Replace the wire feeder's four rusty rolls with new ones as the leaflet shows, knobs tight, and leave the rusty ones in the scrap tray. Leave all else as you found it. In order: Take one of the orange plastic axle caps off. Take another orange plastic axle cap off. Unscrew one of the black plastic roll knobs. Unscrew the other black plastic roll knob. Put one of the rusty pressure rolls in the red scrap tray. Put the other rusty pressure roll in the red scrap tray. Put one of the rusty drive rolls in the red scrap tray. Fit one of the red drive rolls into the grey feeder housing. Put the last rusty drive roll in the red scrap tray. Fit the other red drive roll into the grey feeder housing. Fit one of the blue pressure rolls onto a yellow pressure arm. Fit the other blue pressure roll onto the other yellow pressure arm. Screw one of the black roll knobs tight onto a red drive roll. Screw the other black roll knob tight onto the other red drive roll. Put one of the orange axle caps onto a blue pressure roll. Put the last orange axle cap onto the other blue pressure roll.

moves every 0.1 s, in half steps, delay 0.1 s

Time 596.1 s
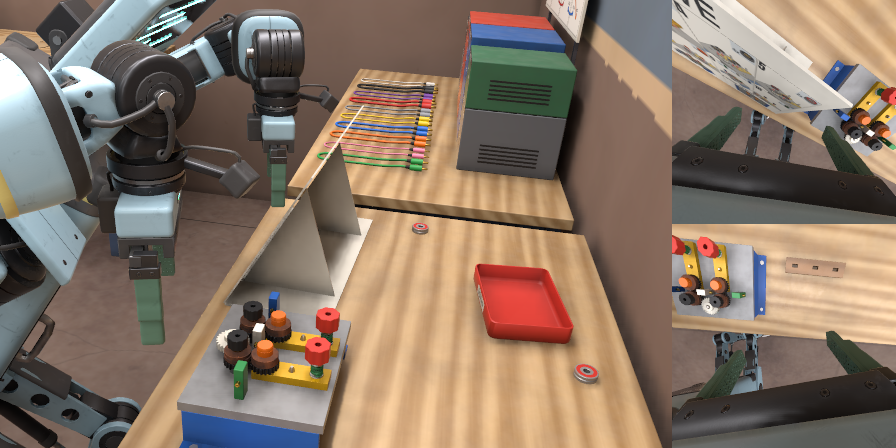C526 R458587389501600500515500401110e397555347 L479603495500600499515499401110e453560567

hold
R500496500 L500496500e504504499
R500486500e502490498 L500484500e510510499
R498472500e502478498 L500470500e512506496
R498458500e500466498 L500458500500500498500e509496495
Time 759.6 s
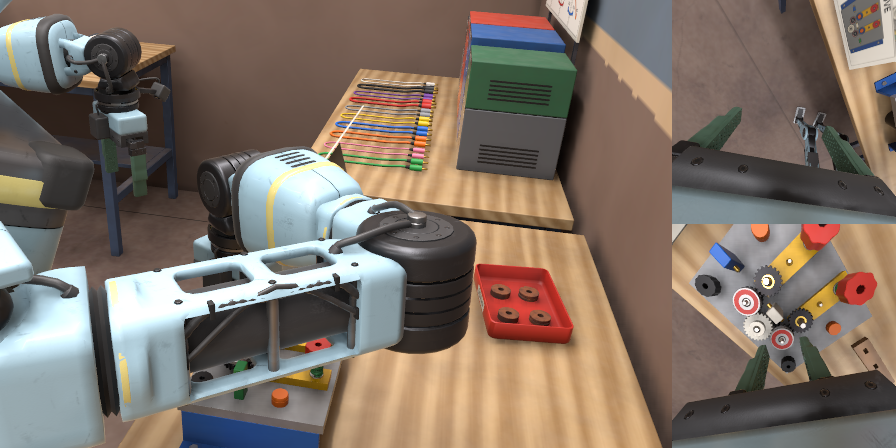C526 R474624429499600501579501438043e518563366 L414610511500600500562500422110e337561508

R592490468503512497500e526490429
R603500463503512497500e525500422
R602500465503510497500e519500426
R604500466501512496500e515500431
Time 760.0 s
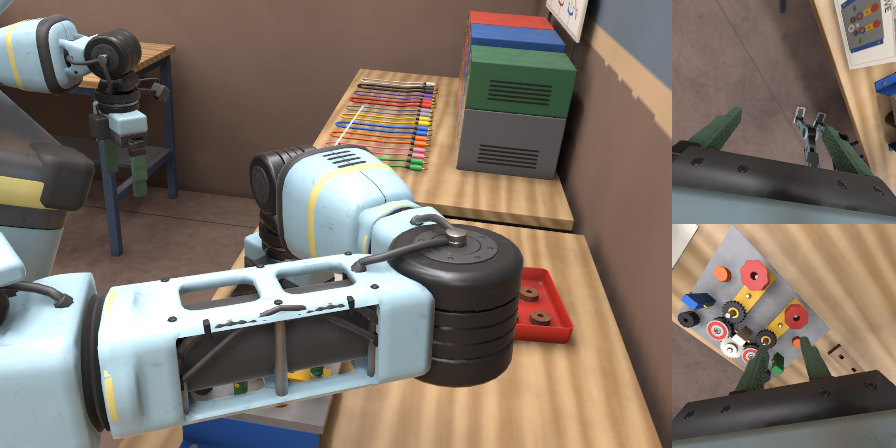C526 R492621422501600503573501432043e523560351 L414610510500600500562500422110e337561508

R602504465501512496500e510502437
R603512463501512496500e507506438
R600520465502510494500e504510446
R598530466502510494500e503514454
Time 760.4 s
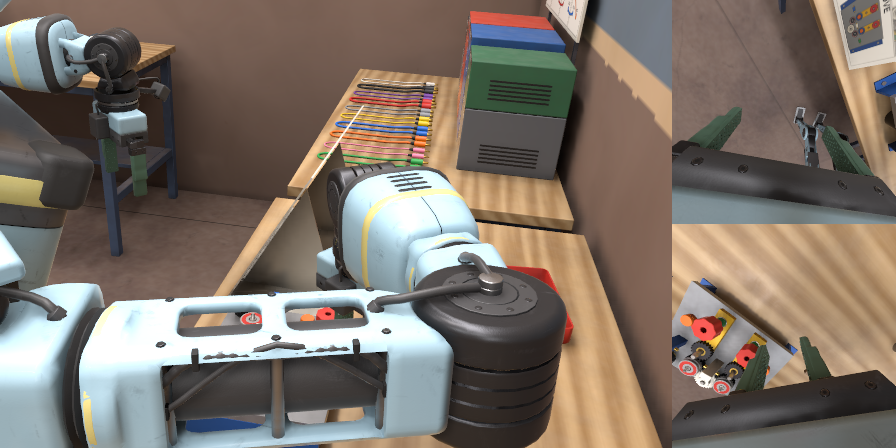C526 R515621415504600505567501426043e525560337 L414609510500600500562500422110e337561507

R597530468503512497500e501514460
R598532466503512497500e500516468
R598532466502512494500e500514474
R598534466502512494500e499514480
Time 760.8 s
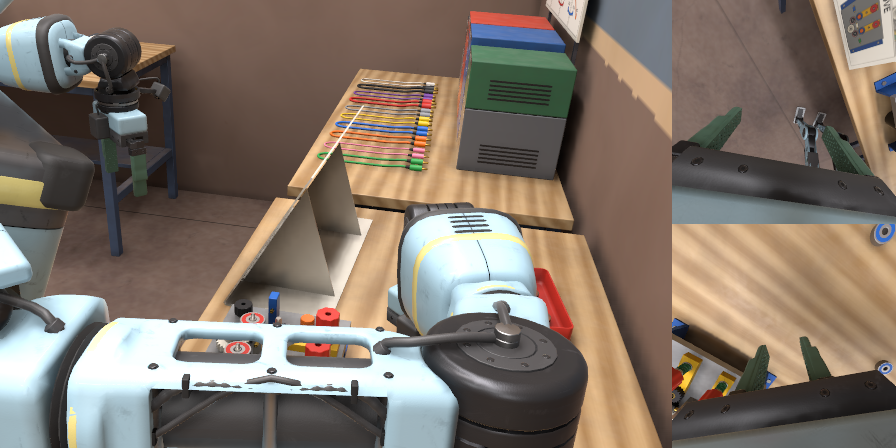C526 R536628407507600507561501420043e526564328 L414610510500600500562500422110e337561508

R597530468502512494500
R599530468502512494500
R599532466502510494500
R598532466501510496500
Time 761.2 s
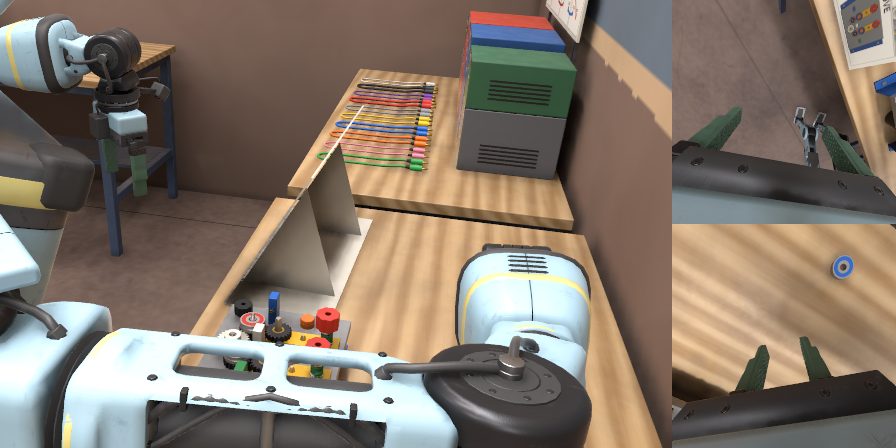C526 R558635400511599507553500415043e526567325 L414610510500600500562500422110e337561508

R597530468503512497500
R596532469502512494500
R592530470502512494500e499516536
R572522477502510494500
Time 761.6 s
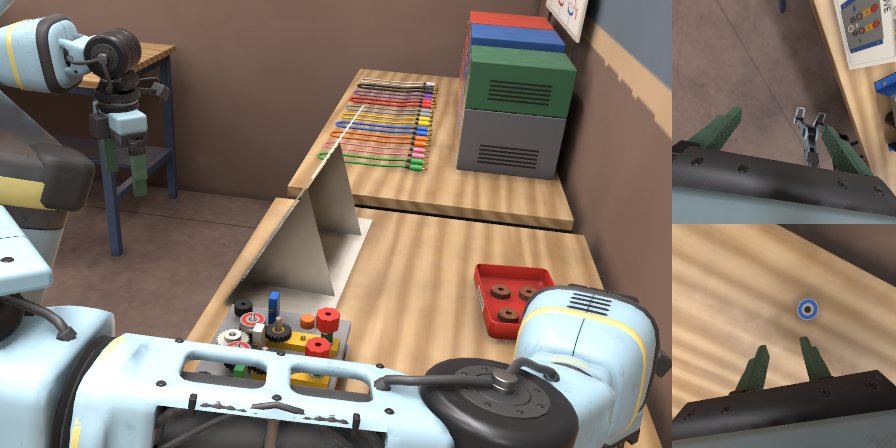C526 R579642392514599508545500411043e525572329 L414610510500600500562500422110e337561508

R551514486502510494500
R526508493
hold
hold
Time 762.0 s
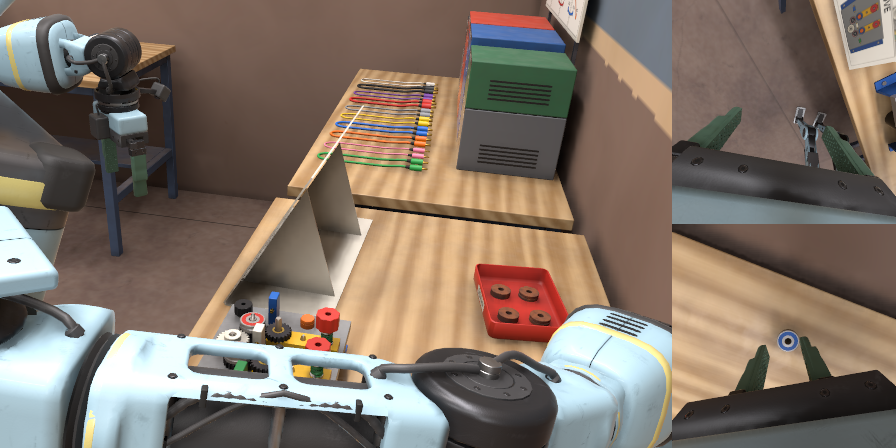C526 R591646388518598508539500408043e525575335 L414610510500600500562500422110e337561508

hold
R503520499501502498507
R503540497
R501546496
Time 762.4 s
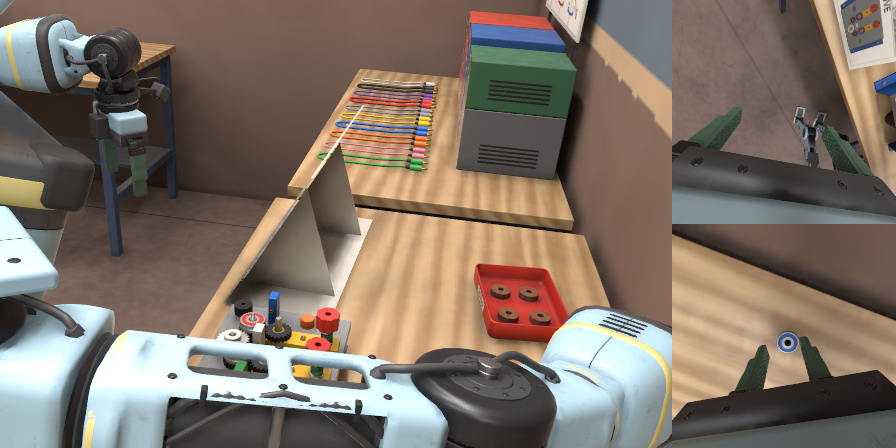C526 R592647388519598508539500408048e525575335 L414610510500600500562500422110e337561508

R502536501
R500526500
R500516500
hold
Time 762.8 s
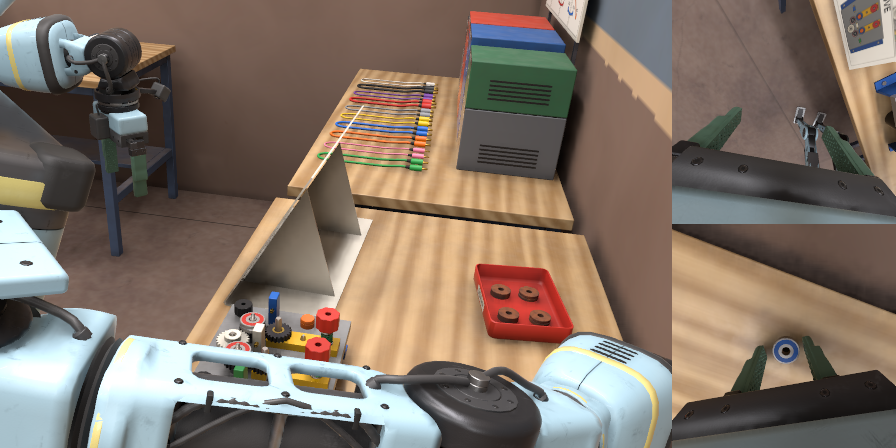C526 R592656388519598508539500408050e524580338 L414610510500600500562500422110e337561508

R499502502
hold
hold
R500500500500500500460
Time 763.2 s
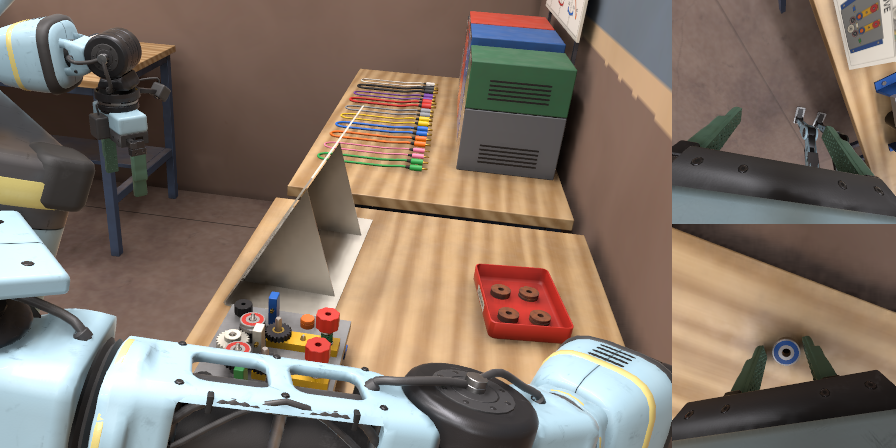C526 R592656388519598508539500408050e523581338 L414610510500600500562500422110e337561508

R500500500500500500460
R500500500500500500460
R500500500500500500490
R500498500500500500490
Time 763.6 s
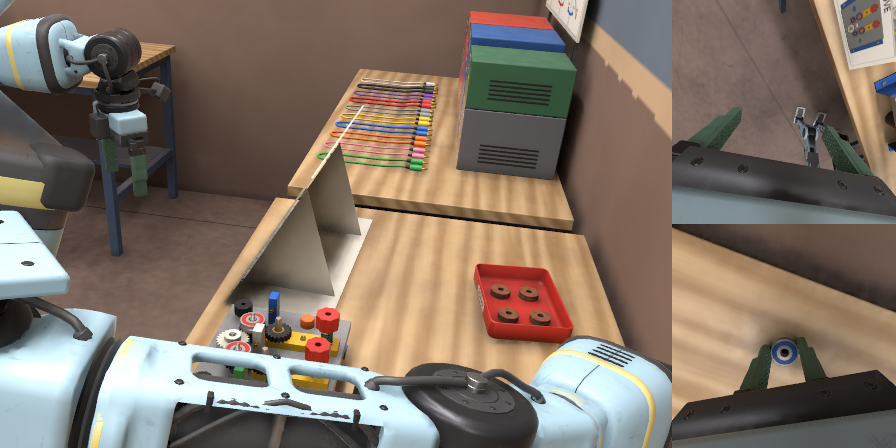C526 R592656388519598508539500408035e523581338 L414610510500600500562500422110e337561508

R500484500500500500490
R500468500
R491450505500504500500
R476442512500510500500e508460475
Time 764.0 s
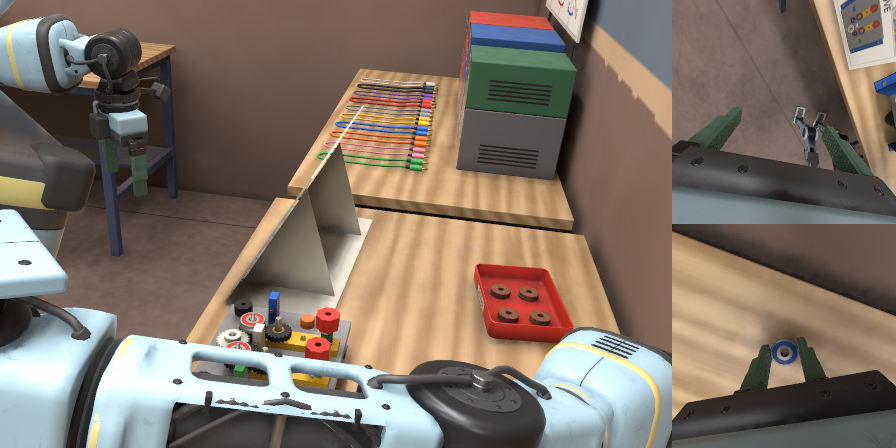C526 R592652388519598508538500408035e524579337 L414610510500600500562500422110e337561508

R448448527500512500500
R424462541499514502500
R412470547499514502500
R412468549500512500500
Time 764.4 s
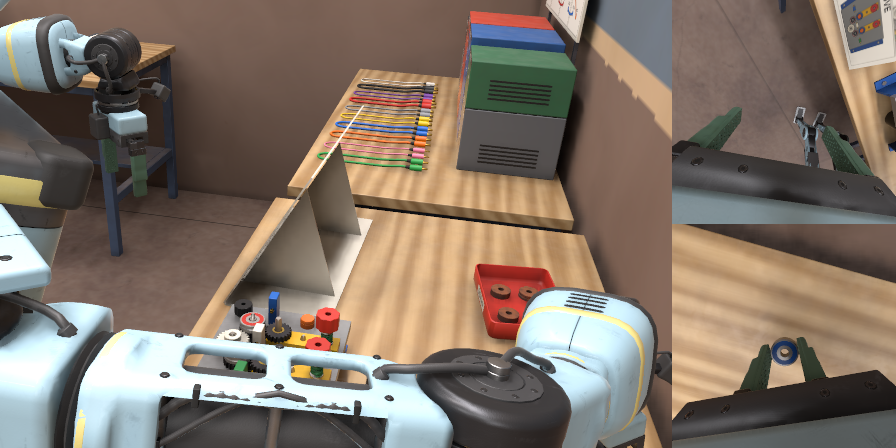C526 R579642395519598506529500404035e525572331 L414610510500600500562500422110e337561507

R412470549500512500500e502478505
R412470549500512500500e502476516
R411468551500512500500
R409468550500512500500
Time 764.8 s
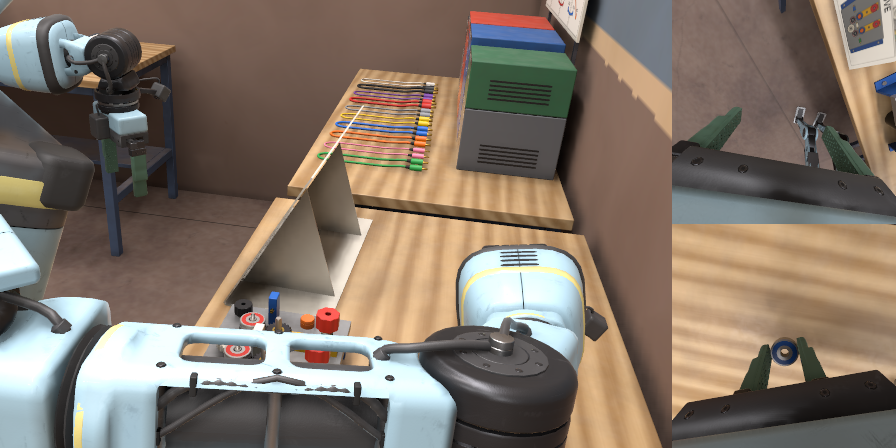C526 R559635405520598504521500402035e526567331 L414610510500600500562500422110e337561508

R409470550499512502500
R411470551499512502500e497484540
R411468551500514500500e495480550
R412468549500514500500e493482551
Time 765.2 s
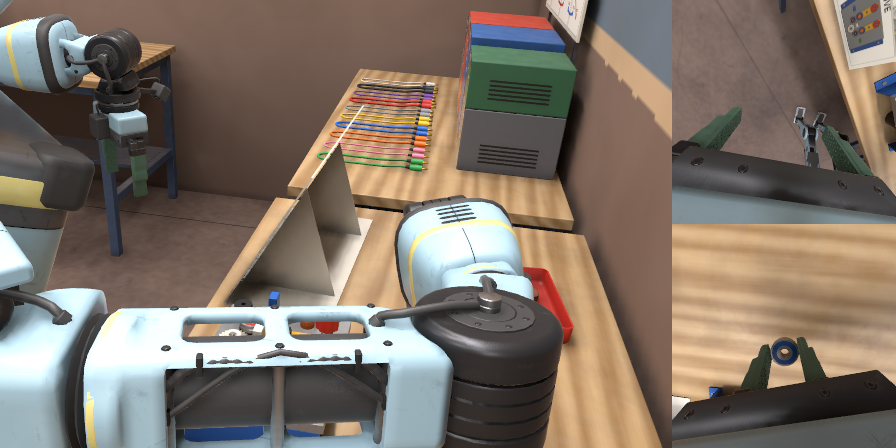C526 R540628416520598502511500401035e525564338 L414610510500600500562500422110e337561508

R412470549500512500500e490486556
R410472548500512500500e487486559
R409478550500512500500e483490564
R408484552502512501500e478492567
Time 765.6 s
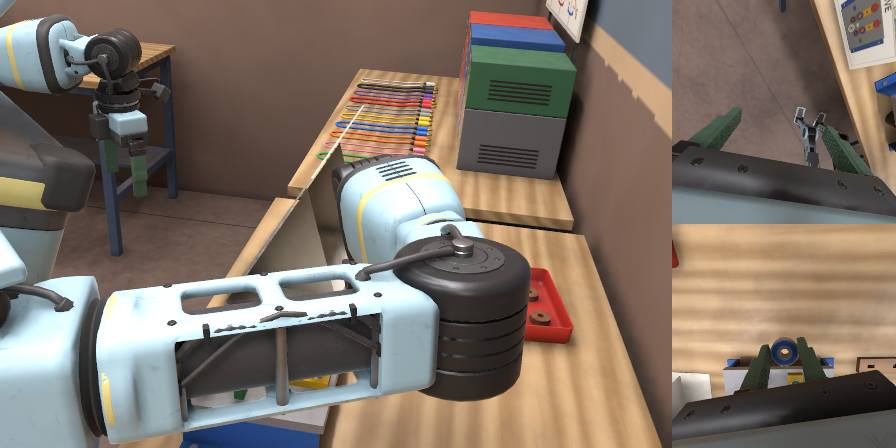C526 R520622427520598500501500400035e523561350 L414610510500600500562500422110e337562508

R407496551500512500500e473500573
R408498552500512500500e468502575
R409502550500512500500e464504574
R412498547502512501500e461500571
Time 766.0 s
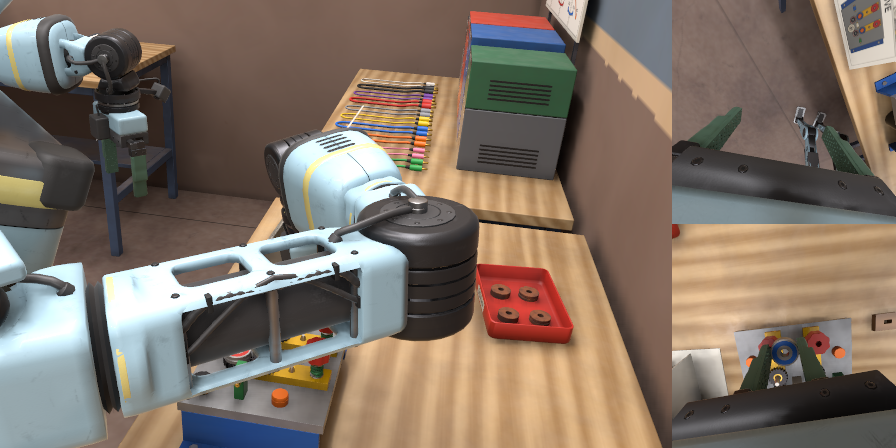C526 R500621438520598498492499400035e517560366 L414610510500600500562500422110e337561508

R430502537502512501500
R453500526500512500500
R478500513
R492500503
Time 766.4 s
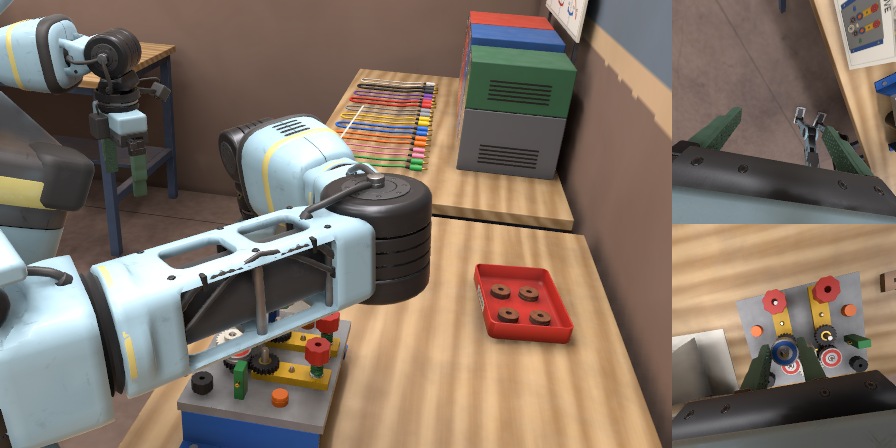C526 R486621446520598496483499401035e510561379 L414610510500600500562500422110e337561508

R500500500502500501500
hold
R500502500
R498516499
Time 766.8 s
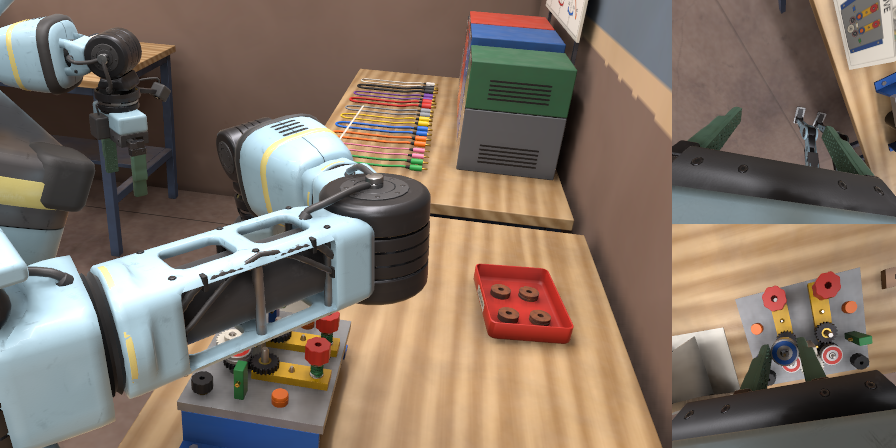C526 R486621446519598497483500401035e510561379 L414610510500600500562500422110e337561508

R496530499502500501500
R498532499
R500526500
R500522500
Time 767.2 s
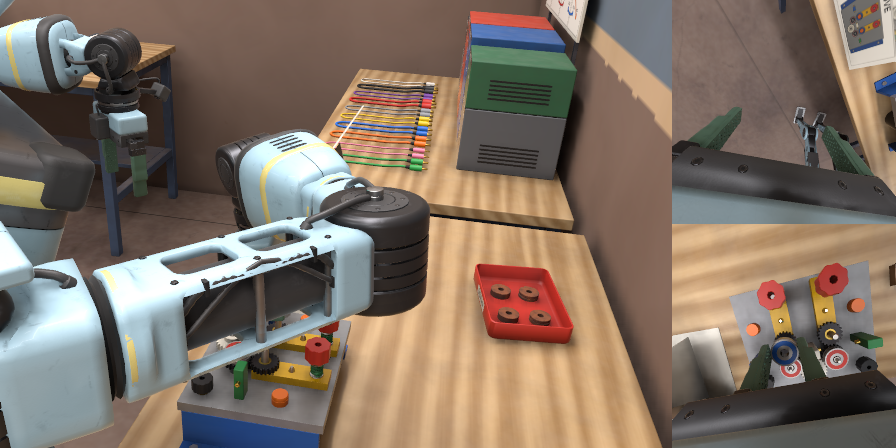C526 R486627446519598497483501401035e510564379 L414610510500600500562500422110e337561508

R498520499
R500518500
R499518502
R499518502
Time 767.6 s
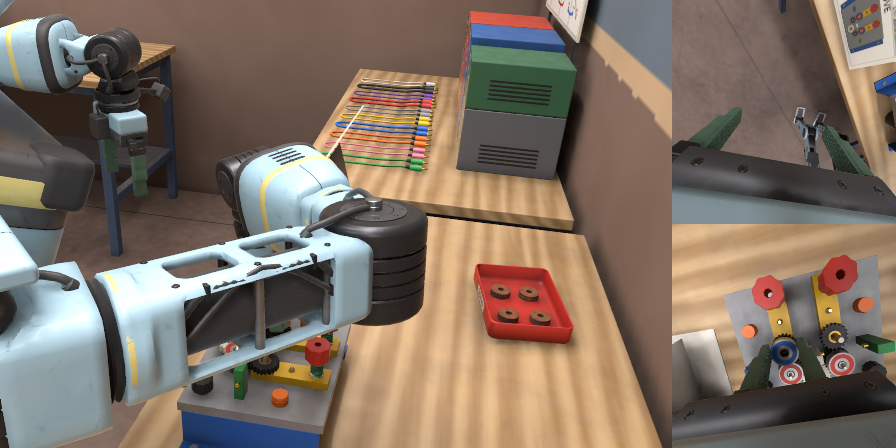C526 R486631446519598497483501401035e510567379 L414610510500600500562500422110e337561508

R498516499
hold
R499502502
hold
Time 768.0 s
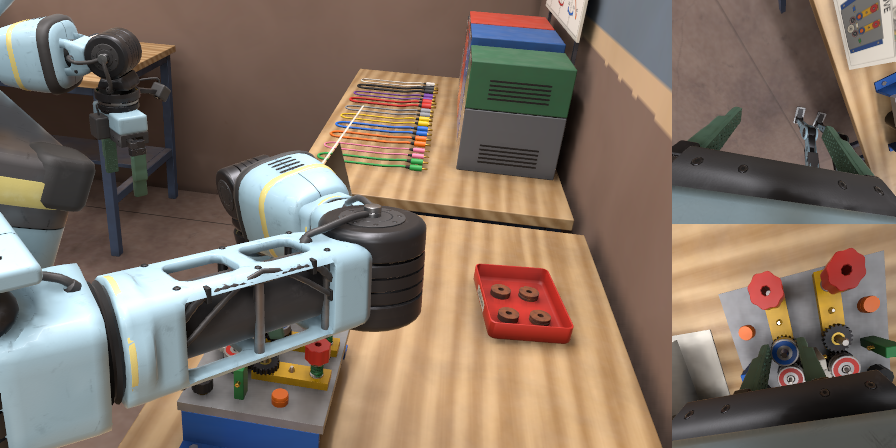C526 R485634446519598497483501401035e509568380 L414610510500600500562500422110e337561508

hold
R500502500502500501510
R500502500502500501508
R500500500500500500500
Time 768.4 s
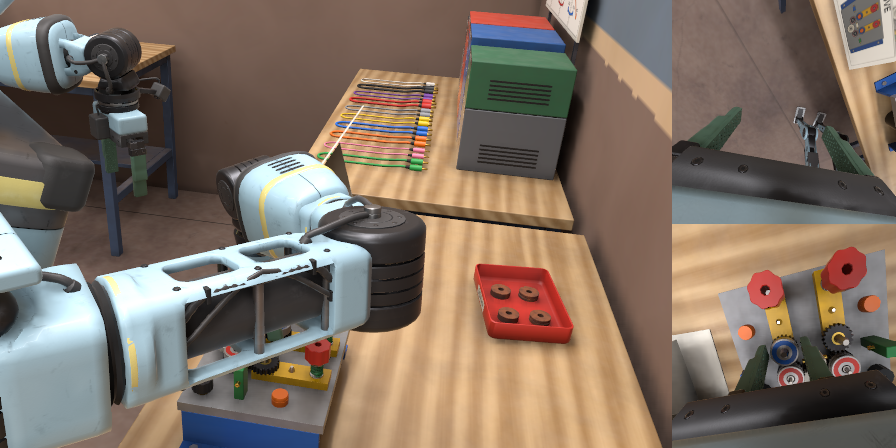C526 R485634446519598498483501401045e509568380 L414610510500600500562500422110e337561508

hold
R500494500
R502486501e500484500
R502472501
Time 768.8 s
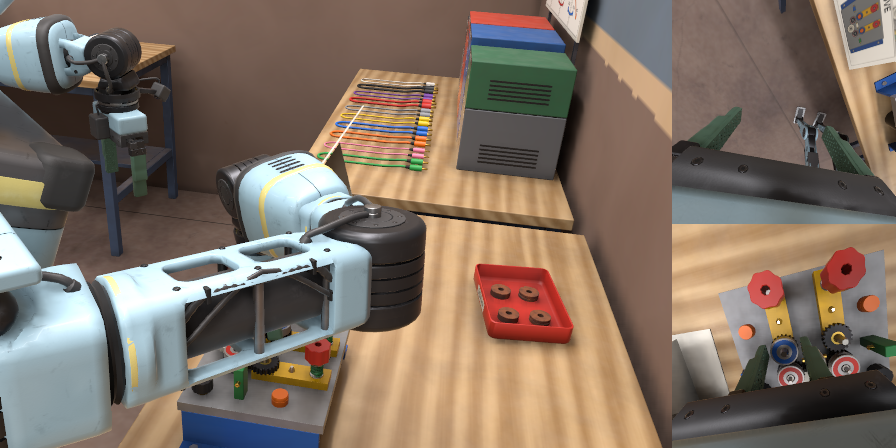C526 R485633446519598497483501401043e509568380 L414610510500600500562500422110e337561508

R500460500
R505454487
R516452465501500503500
R530464441500500504500
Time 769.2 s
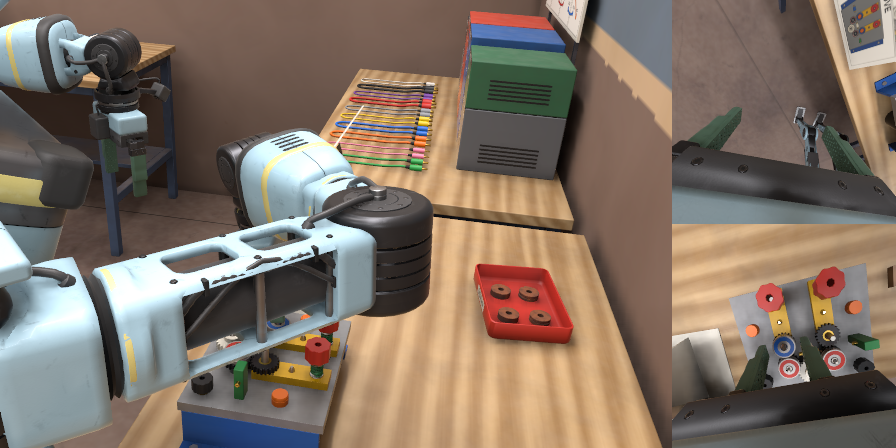C526 R486624444519598498483501401043e510563378 L414610511500600500562500422110e337561507

R544484416500500506500e547488415
R547498403500500506500e549494399
R549500399500500506500e541500391
R548500401500500504500e534502389
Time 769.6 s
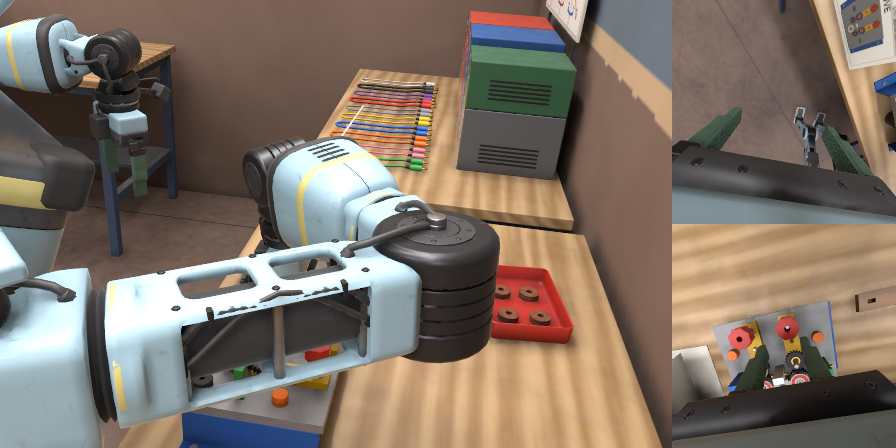C526 R495621425515599498483501401043e520561361 L414610510500600500562500422110e337561508

R550498401500500504500e524500387
R549508399498500506500e516506384
R549510403500500504500e505504384
R547524403500500506500
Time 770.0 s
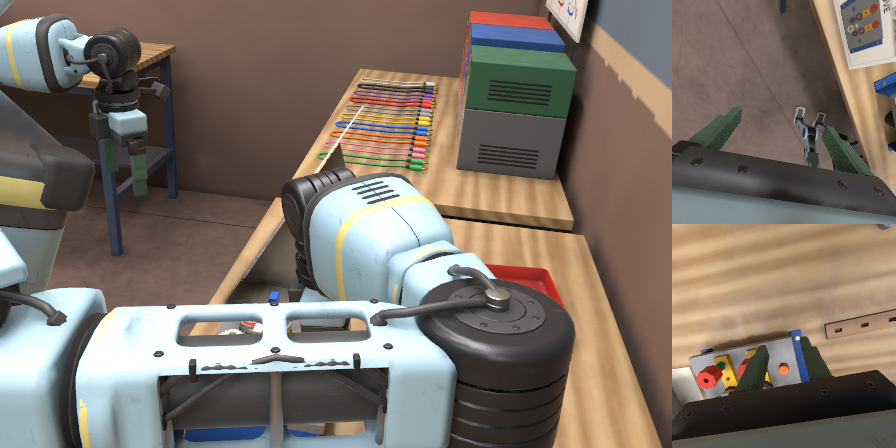C526 R506621404511599499484501401043e526561335 L414610510500600500562500422110e337561508

R547532404
R544540406498500506500
R546538406500500506500
R546538406
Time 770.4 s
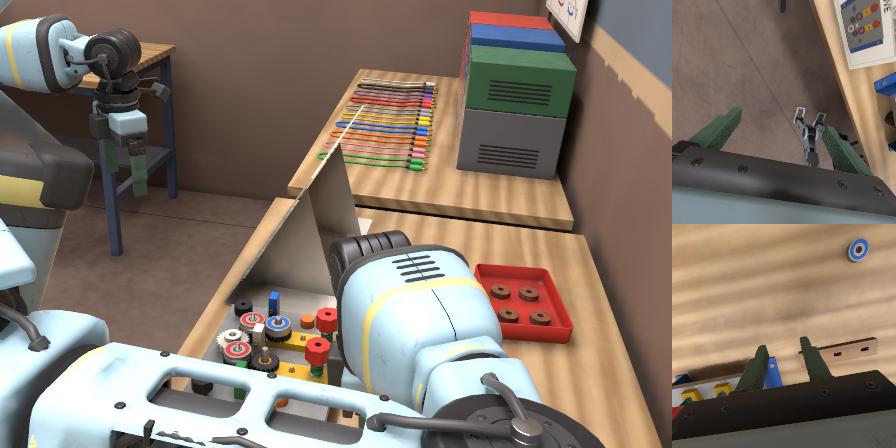C526 R516629383507600499484500401043e523565311 L414610510500600500562500422110e337561507

R546540406500500504500
R544540406500500504500
R546540406500502504500
R545540408500500504500
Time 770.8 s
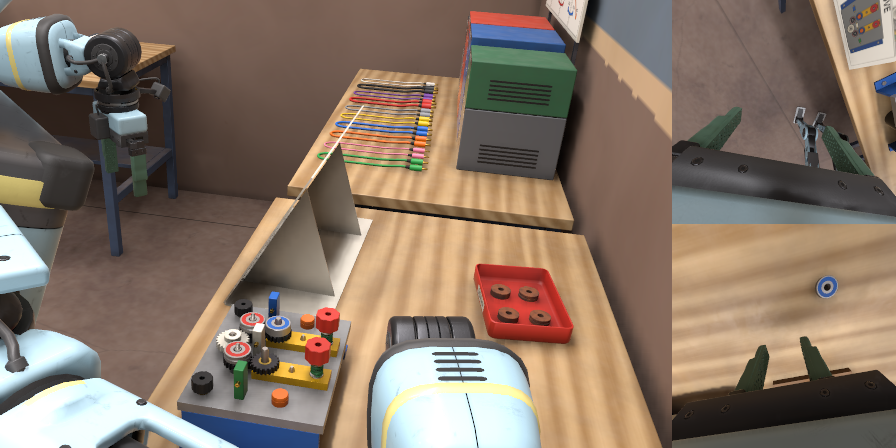C526 R526637362504600500483501401043e515567290 L414610510500600500562500422110e337561507

R545538408500500504500
R539534419500500504500
R529526438500500504500
R517514464499500504500
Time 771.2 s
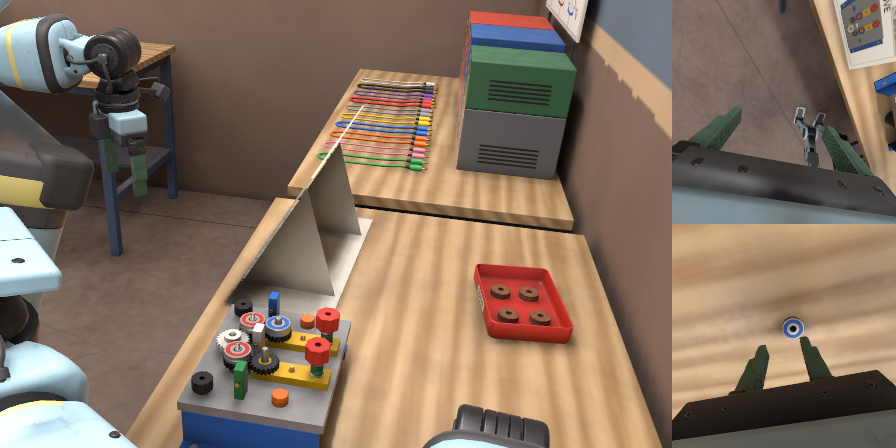C526 R535645344500600501483501401043e507567277 L414610510500600500562500422110e337561507

R508506486
hold
hold
hold
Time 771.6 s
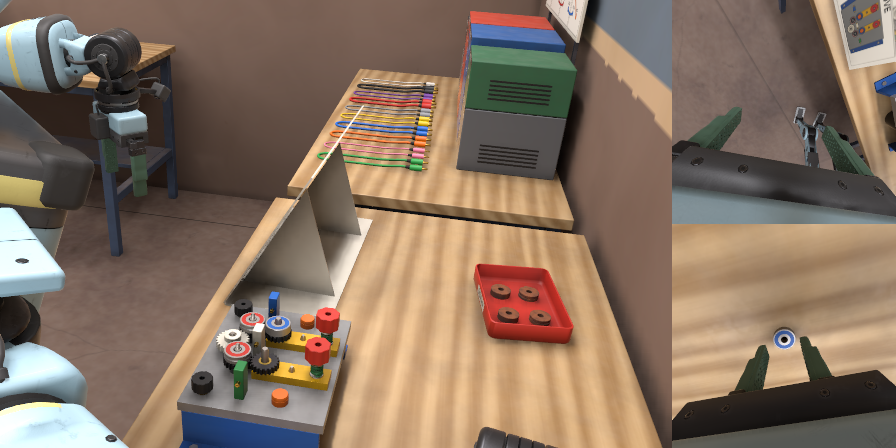C526 R537646341499600500483500401043e505567275 L414610510500600500562500422110e337561507

R499518502500500500507
R499538502
R497542501
R498536499
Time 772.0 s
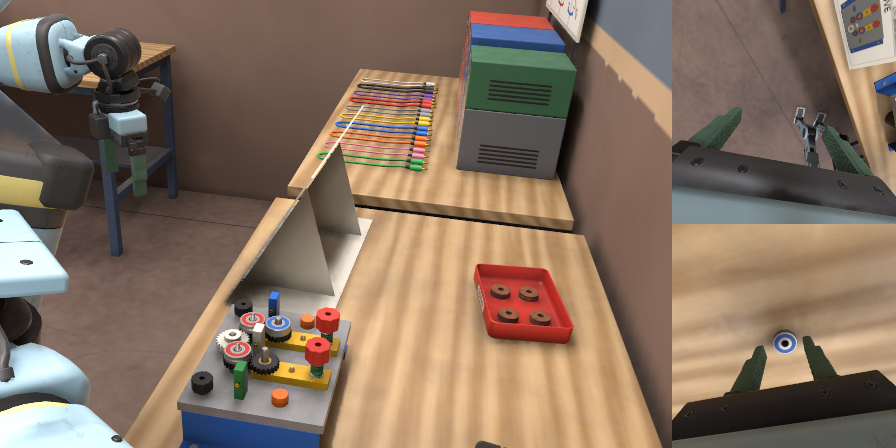C526 R537652341499600500483500401050e506568276 L414610510500600500562500422110e337561508

R498526499e506502507
R500516500e506496507
R502506501
hold
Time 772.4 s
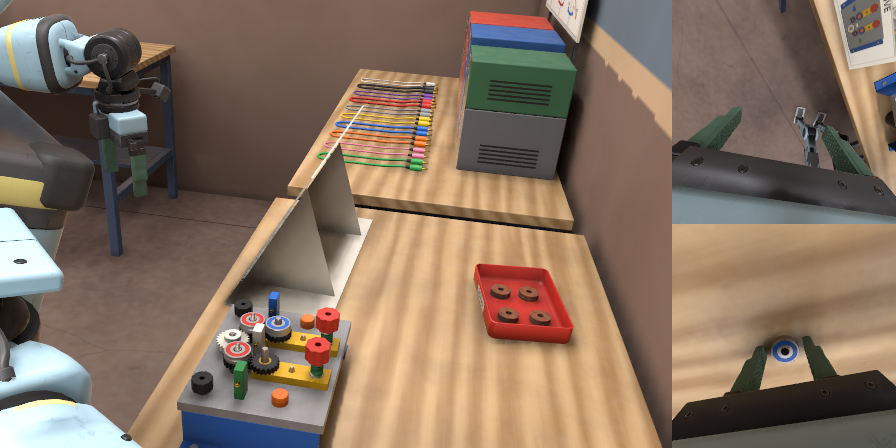C526 R537656341499600500483500401050e507569278 L414610510500600500562500422110e337561508

hold
hold
R500500500500500500460
R500500500500500500460
R500500500500500500460
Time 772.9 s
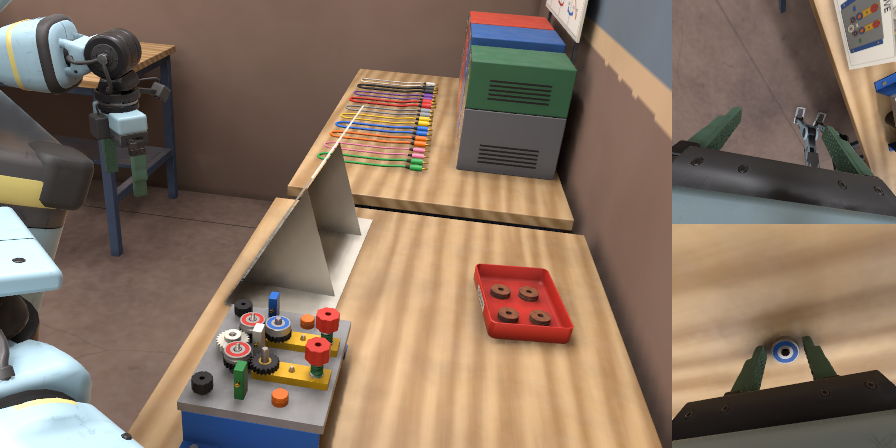C526 R537657341499600500483500401043e508569278 L414610510500600500562500422110e337561508

R500500500500500500490
R500498500500500500490
R500484500500500500490
R499468502
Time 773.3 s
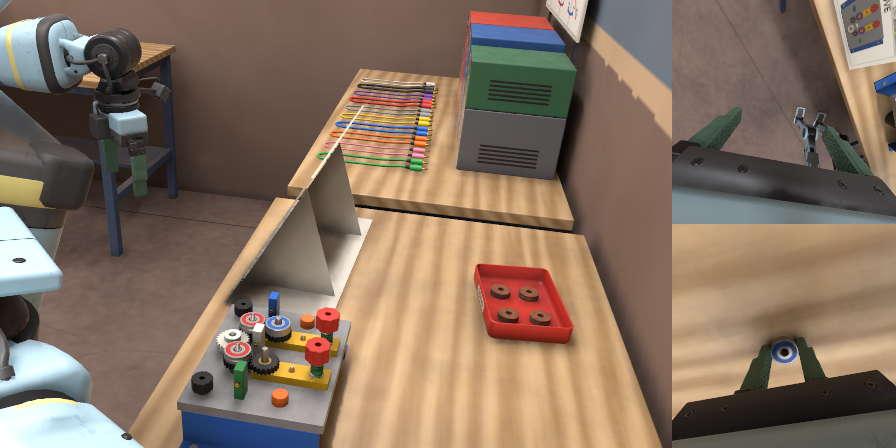C526 R537656341499600500483500401035e508569278 L414610510500600500562500422110e337561508

R494450510
R485438526
R468442554
R452454578
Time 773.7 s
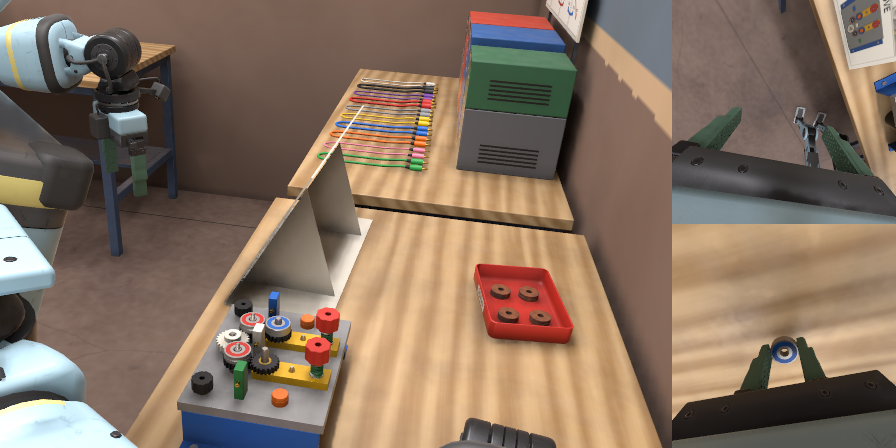C526 R534645345499600500483500401035e506567277 L414610510500600500562500422110e337561508

R445460590500500500500
R445462590e540496561
R445462590e542492568
R445460590e541492576
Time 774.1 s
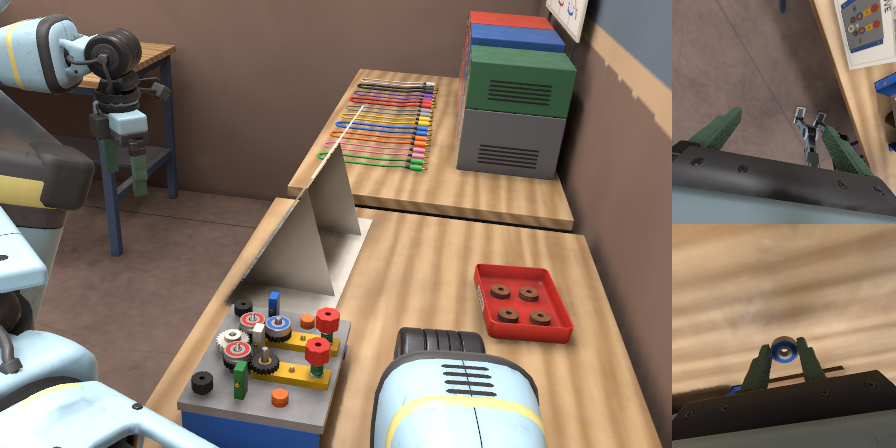C526 R522636364499600500483500401035e514567287 L414610510500600500562500422110e337561508

R445460590e538492584
R443462589e534488589
R443462589e529486595
R446462588e522486601
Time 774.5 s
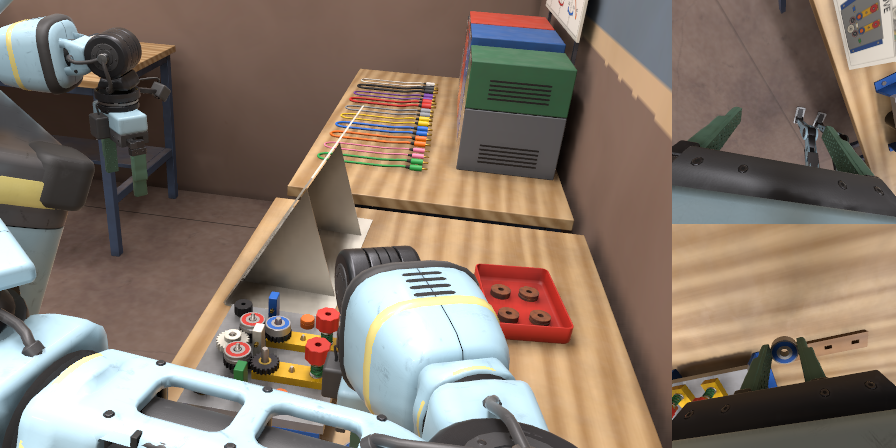C526 R510628384499600500483500401035e522565306 L414610510500600500562500422110e337561508

R445466590e516486605
R444472592501500498500e509488607
R441484593e501492612
R440494597e494498614
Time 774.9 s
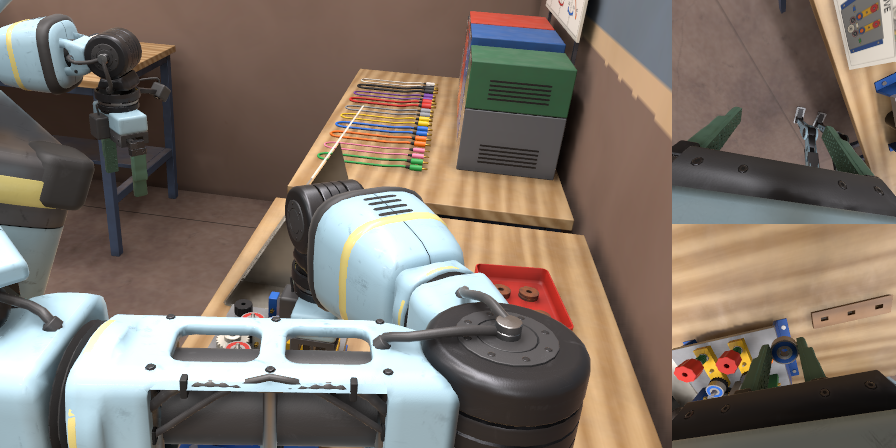C526 R498621403500600500483500401035e526562329 L414610510500600500562500422110e337561508

R441500595502500501500e484502610
R445498590e477500601
R455500570e477500579
R467502549
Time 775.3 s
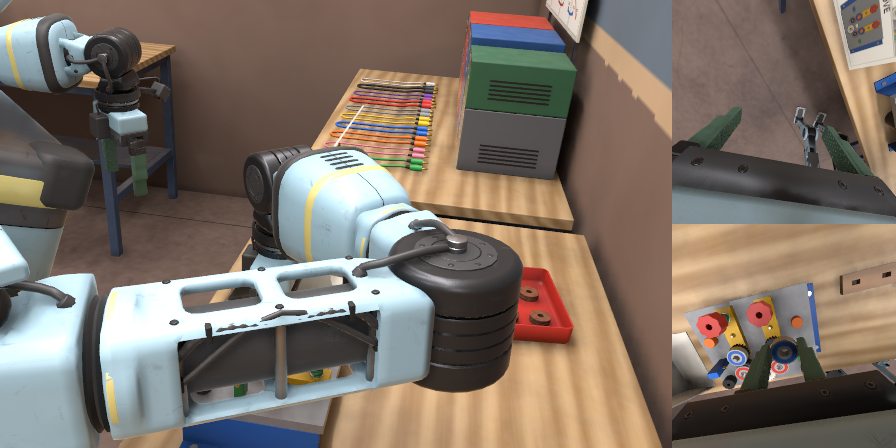C526 R485621423499600500483500401035e522561353 L414610510500600500562500422110e337561508

R484502524
R495500507
hold
hold
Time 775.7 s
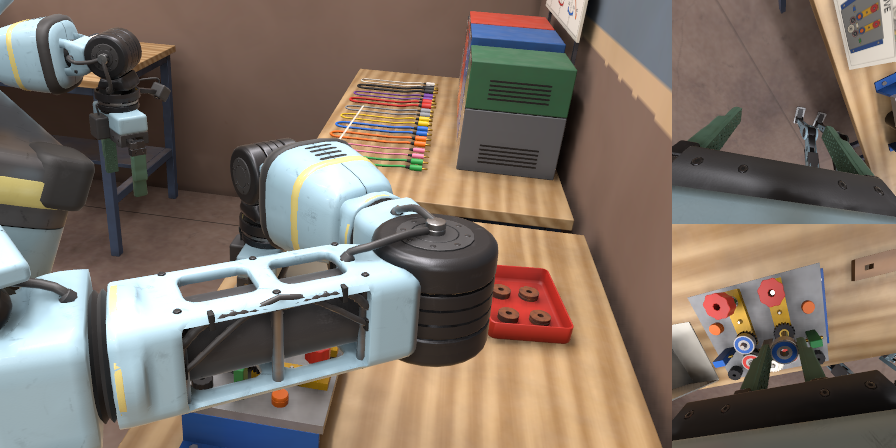C526 R482621428499600500483500401035e520562361 L414610510500600500562500422110e337561508

hold
hold
R500516500
R500532500
R500534500
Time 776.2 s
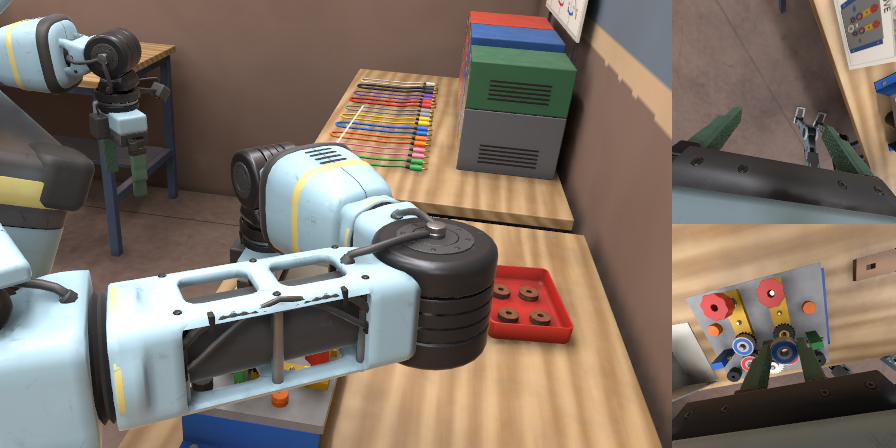C526 R482623428499600500483500401035e520563361 L414610510500600500562500422110e337561508

R502526501501500498500
R500522500
R500518500
R500518500
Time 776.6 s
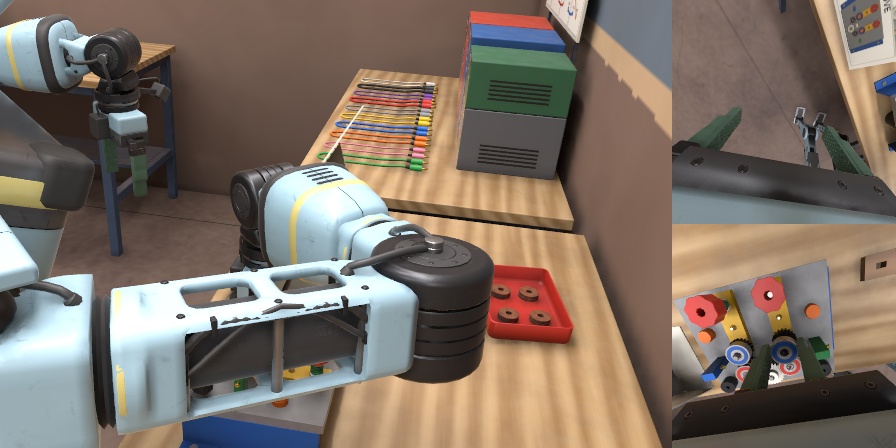C526 R482629428500600500483500401035e520566361 L414610510500600500562500422110e337561508

R500520500
R500518500
R500514500
R499508502
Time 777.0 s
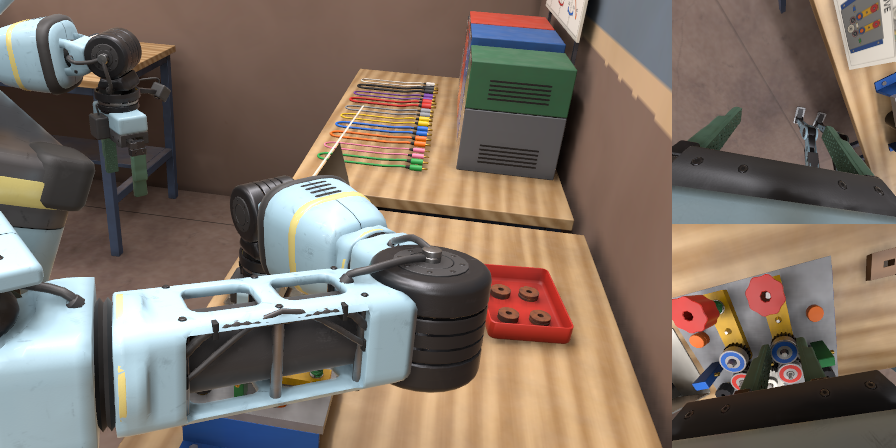C526 R482633428500600500483500401035e519569361 L414610510500600500562500422110e337561508

hold
R500502500
hold
R500504500500500500510
R500504500500500500508
hold
